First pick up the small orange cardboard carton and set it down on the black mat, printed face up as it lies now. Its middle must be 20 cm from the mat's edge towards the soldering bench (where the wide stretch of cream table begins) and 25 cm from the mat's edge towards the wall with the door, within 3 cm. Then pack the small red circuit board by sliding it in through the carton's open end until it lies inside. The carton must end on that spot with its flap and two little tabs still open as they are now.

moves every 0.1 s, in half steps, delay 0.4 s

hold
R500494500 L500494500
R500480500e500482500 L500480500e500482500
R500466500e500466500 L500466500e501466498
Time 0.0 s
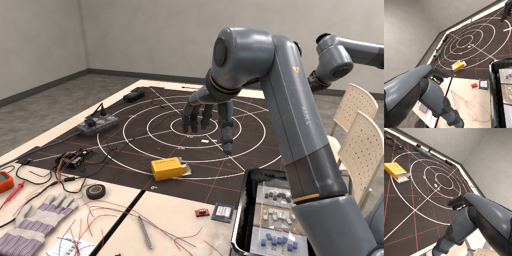C524 R585591477500600500455500589096t517487622i529606624m506607625r482607621e680549488 L511567393500600500544500410096t517513622i529394623m506393625r482393621e554580315

R501464498e500462500 L503464499e503462499
R503474499e500472500 L503474499e503474499
L500488500
hold
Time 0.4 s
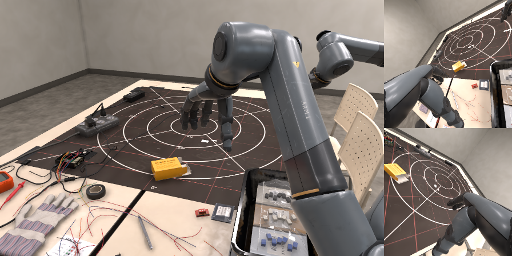C524 R585588477500600500455500589096t517487622i529606624m506607625r482607621e680547488 L511564393500600500544500410096t517513622i529394623m506393625r482393621e553578315

hold
hold
hold
R500498500
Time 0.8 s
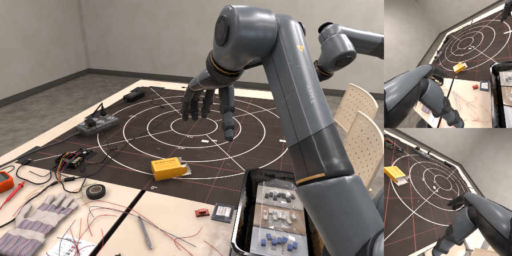C524 R585583477500600500455500589096t517487622i529606624m506607625r482607621e680541488 L511560393500600500544500410096t517513622i529394623m506393625r482393621e554572315

L499502502
L497504510501502498500
L495508518505502496500
L493512526507504495500e492508512
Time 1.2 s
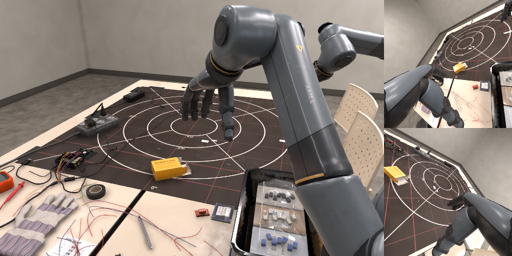C524 R585583477500600500455500589096t517487622i529606624m506607625r482607621e680542488 L511560393500600500544500410096t517513622i529394623m506393625r482393621e554572315

L492518534508504493500e489512517
L489522544509504491500e487512520
L487526552509506491500e486514522
L489530560512508490500e484514528
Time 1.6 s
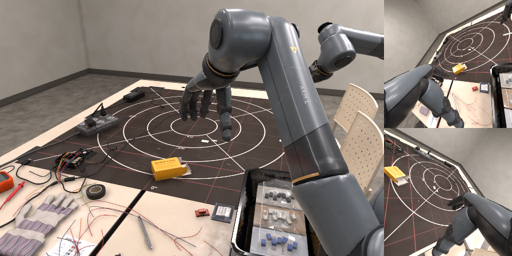C524 R585583477500600500455500589096t517487622i529606624m506607625r482607621e680542488 L510561395502600502543501410096t517513622i529394623m506393625r482393621e553572315

L490532567513508489500e483514529
L490536576514506487500e480514535
L491540583514506487500e478512538
L494544587512506486500e479512541
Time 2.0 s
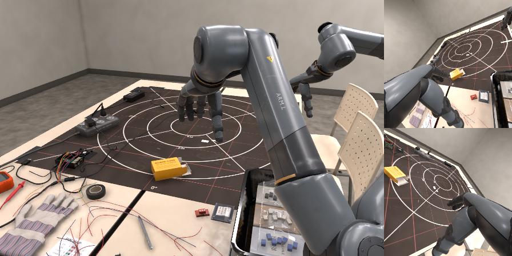C524 R585583477500600500455500589096t517487622i529606624m506607625r482607621e680541488 L508566406509599508539504408096t517513622i529394623m506393625r482393621e550575320

L497548593511506488500e479512545
L500552597513506489500
L501554599511506488500
L503556598510504489500
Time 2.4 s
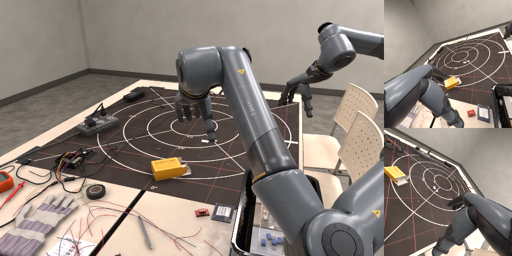C524 R585583477500600500455500589096t517487622i529606624m506607625r482607621e680542488 L507574423520597516534509406096t517513622i529394623m506393625r482393621e546577327

L506560598508502493500e482502549
L509562597505502494500e482496549
L507562591505500496500e482494552
L506564584e485492546
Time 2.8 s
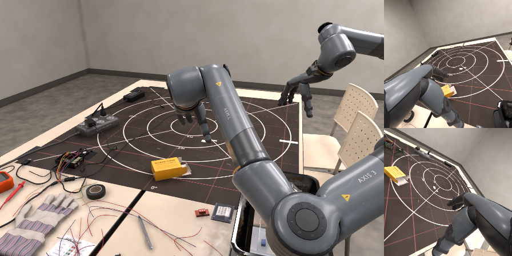C524 R585583477500600500455500589096t517487622i529606624m506607625r482607621e680542488 L507585444531593521530512405096t517513622i529394623m506393625r482393621e541579338

L503564578504498502500e487492547
L498562569502498505500e487486547
L493560562501498507500e489482544
L487558552500496509500e490482542
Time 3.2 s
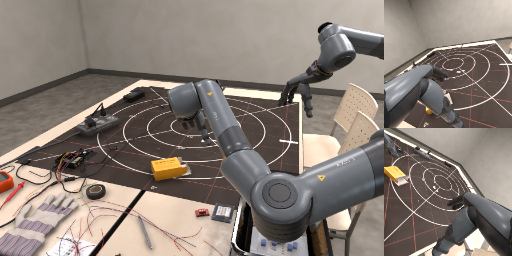C524 R585583477500600500455500589096t517487622i529606624m506607625r482607621e680542488 L509601467535591523529513405096t517513622i529394623m506393625r482393621e535577352

L482554545500496513500e491480540
L475548535499496515500e492474534
L468542526501494516500e492474534
L463534519500494518500e494474529
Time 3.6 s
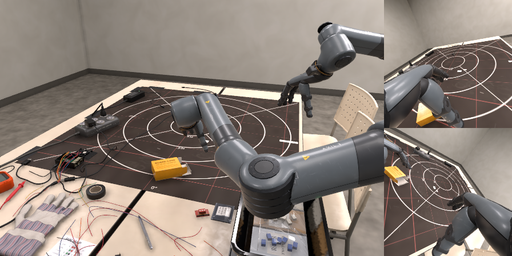C524 R585583477500600500455500589096t517487622i529606624m506607625r482607621e680542488 L508614480531592523529514405096t517513622i529394623m506393625r482393621e533574362

L460528513500494518500e494476529
L457522509500496518500e495476527
L455516504500496518500e496476521
L456508502500496518500e498476517
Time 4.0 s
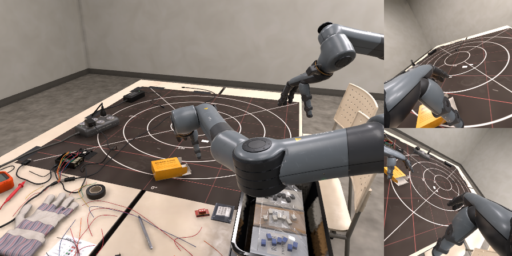C524 R585583477500600500455500589096t517487622i529606624m506607625r482607621e680542488 L502623486521595523531516406096t517513622i529394623m506393625r482393621e531570368

L458504499500496518500e498480512
L461500498501498516500e498482512
L464500495500498513500e499484511
L469496495501498512500e499484511
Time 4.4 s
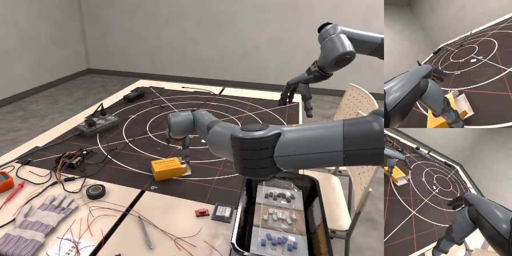C524 R585583477500600500455500589096t517487622i529606624m506607625r482607621e680542488 L491628488506597523531520407096t517513622i529394623m506393625r482393621e530564375

L475498496500498509500e500488509
L483498498499498506500
L489498499
L495498497501500503500
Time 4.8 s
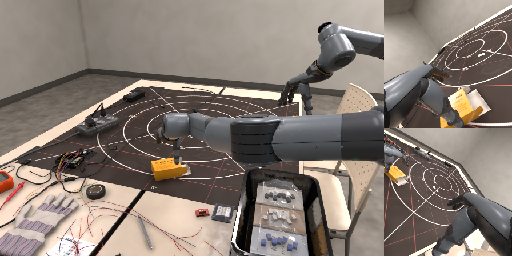C524 R585583477500600500455500589096t517487622i529606624m506607625r482607621e680542488 L483628487497597523530523407096t517513622i529394623m506393625r482393621e530561377

hold
hold
hold
L503514504t500497501i500503501m500504500r500504500
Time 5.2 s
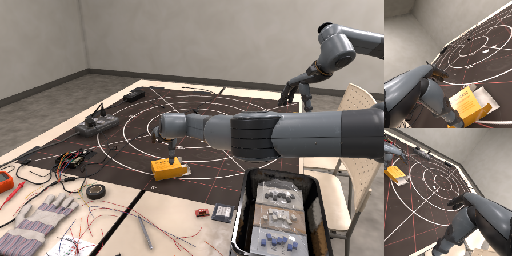C524 R585583477500600500455500589096t517487622i529606624m506607625r482607621e680542488 L480627487493597523530524408096t517513622i529394623m506393625r482393621e530559378

L503530504498502499500t500496501i500502501m500501500
L504550505498504499500t500487503i500507502m500504500r500503500
L506562505500504500500t500499501i500502501m500502500r500501500
L504562505
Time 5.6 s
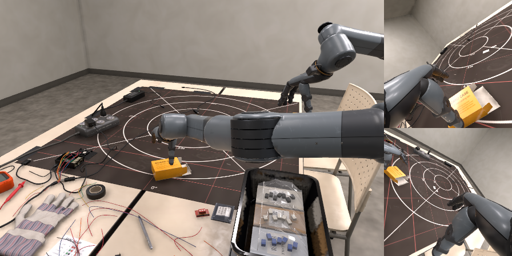C524 R585583477500600500455500589096t517487622i529606623m506607625r482607621e680542488 L480628487492597523530525408096t517513622i529394624m506393625r482393621e530559378

L501548503500502500500
L502532501
L501518498
L500506500
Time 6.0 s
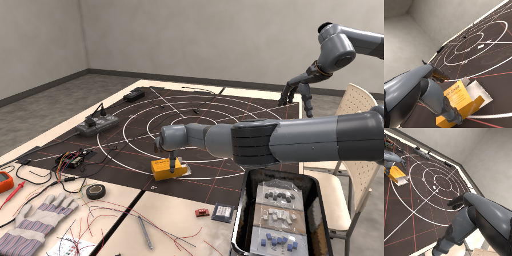C524 R585583477500600500455500589096t517487622i529606624m506607625r482607621e680542488 L481639488493597523528524407090t517506624i528401626m506397625r482397621e531565381

hold
L500500500
hold
Lt500496500i500501499m500503500r500503500
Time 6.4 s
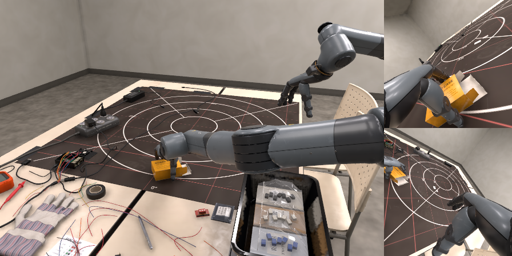C524 R585583477500600500455500589096t517487622i529606624m506607625r482607621e680542488 L481645488494597523527524407094t517509623i528399625m506397625r482397621e533570384

Lt500490500i499506499m500508500r501508500
Lt500487500i499509499m500512500r501512500
Lt500488500m500512500r501512500
Lt500498500i500503499m500511500r501510500
Lt500495501i500500501m500498500r500501500
Lt500487501i500501501m500497500r500501500
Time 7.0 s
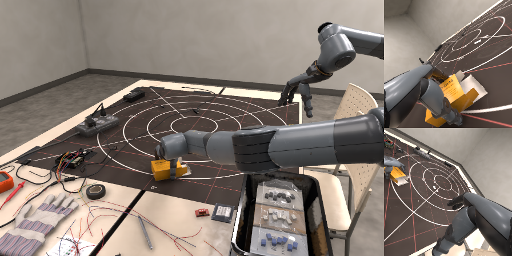C524 R585583477500600500455500589096t517487622i529606624m506607625r482607621e680542488 L481645488494597523527524407081t517501624i528405626m506403625r483403621e533570384

Lt500482500i500504501m500498500
Lt500486500m500502500r500502500
Li500507501m500504500
hold
